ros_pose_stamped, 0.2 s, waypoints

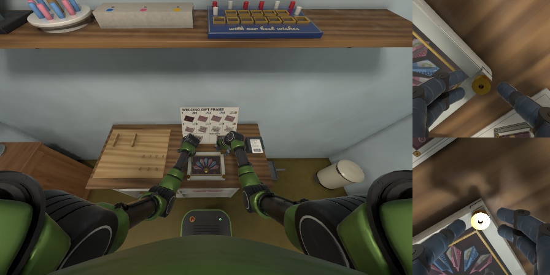R 568 -118 877, -2 -5 -100, -41 -91 6, 38, tips 0 -28 146, 12 27 146, -12 27 147. L 566 122 876, -4 -4 -100, 75 66 -6, 38, tips 0 28 145, 12 -27 147, -12 -27 146. Base. Head 0 57. Camera 123 0 1786, 53 0 -85, 0 -100 0
right_pose: {position: {x: 0.5676, y: -0.1181, z: 0.8767}, orientation: {x: 0.977, y: -0.212, z: -0.005, w: 0.029}}
right_gripper: {position: 0.0378}
right_thumb: {thumb_x: 0.0000, thumb_y: -0.0278, thumb_z: 0.1457}
right_index: {index_x: 0.0115, index_y: 0.0271, index_z: 0.1464}
right_middle: {middle_x: -0.0115, middle_y: 0.0272, middle_z: 0.1468}
left_pose: {position: {x: 0.5657, y: 0.1221, z: 0.8760}, orientation: {x: -0.412, y: -0.911, z: 0.026, w: 0.009}}
left_gripper: {position: 0.0379}
left_thumb: {thumb_x: 0.0000, thumb_y: 0.0280, thumb_z: 0.1455}
left_index: {index_x: 0.0115, index_y: -0.0270, index_z: 0.1468}
left_middle: {middle_x: -0.0115, middle_y: -0.0271, middle_z: 0.1463}
base: {forward: 0.0000, left: 0.0000, turn_left: 0.000}
head: {pan: -0.002, tilt: 1.001}

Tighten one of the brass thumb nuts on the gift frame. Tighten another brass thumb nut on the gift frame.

right_pose: {position: {x: 0.5679, y: -0.1169, z: 0.8785}, orientation: {x: 0.994, y: 0.105, z: 0.002, w: 0.025}}
right_gripper: {position: 0.0380}
right_thumb: {thumb_x: 0.0000, thumb_y: -0.0279, thumb_z: 0.1456}
right_index: {index_x: 0.0115, index_y: 0.0276, index_z: 0.1463}
right_middle: {middle_x: -0.0115, middle_y: 0.0275, middle_z: 0.1467}
left_pose: {position: {x: 0.5659, y: 0.1231, z: 0.8778}, orientation: {x: -0.110, y: -0.994, z: 0.024, w: 0.003}}
left_gripper: {position: 0.0382}
left_thumb: {thumb_x: 0.0000, thumb_y: 0.0282, thumb_z: 0.1455}
left_index: {index_x: 0.0115, index_y: -0.0266, index_z: 0.1468}
left_middle: {middle_x: -0.0115, middle_y: -0.0275, middle_z: 0.1467}
base: {forward: -0.0001, left: 0.0000, turn_left: 0.000}
